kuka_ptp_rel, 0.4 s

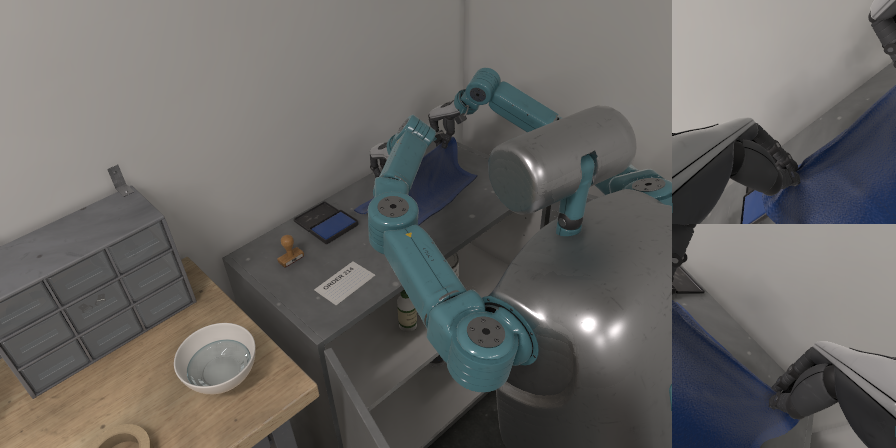R joints 92 39 -44 75 53 -80 18, 726 -312 909, 7 1 -100, 99 8 7, 0, tips 15 36 125, 21 50 126, 4 50 125. L joints 116 -12 -88 47 57 -74 69, 709 -93 910, 12 -5 -99, -99 -8 -12, 0, tips 16 -35 125, 22 -49 125, 6 -49 125. Torso joints 127. Camera -230 709 1735, 66 -44 -61, -63 -77 -12

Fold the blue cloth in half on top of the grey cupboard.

R: PTP_REL {A1 5.89, A2 -3.49, A3 -0.10, A4 -2.72, A5 -3.48, A6 -1.61, A7 3.45}
L: PTP_REL {A1 4.41, A2 2.44, A3 -0.81, A4 -0.25, A5 -0.10, A6 5.22, A7 -4.19}
